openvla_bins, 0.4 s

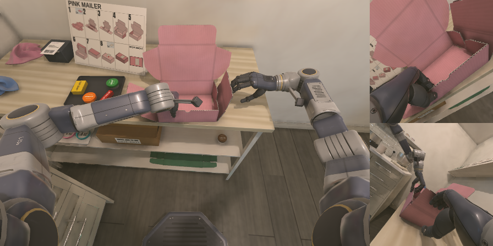R 212 -108 672, -65 39 65, -76 -42 -50, 59, tips 15 10 125, 21 84 125, 4 84 126, -13 83 121, -28 86 109. L -44 -41 682, 0 57 82, -7 82 -56, 0, tips 16 -37 124, 21 -48 125, 4 -48 125, -12 -47 121, -27 -49 109. Base. Head 0 55. Camera 596, 0 -57 -82

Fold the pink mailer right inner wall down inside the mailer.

95 134 136 128 126 129 153 128 128 128 128 128 128 128 127 128 128 128 128 128 128 128 128 128 128 128 128 128 0 128 128 128 128 128 128 128 128 128 128 128 128 128 128 128 128 128 128 128 128
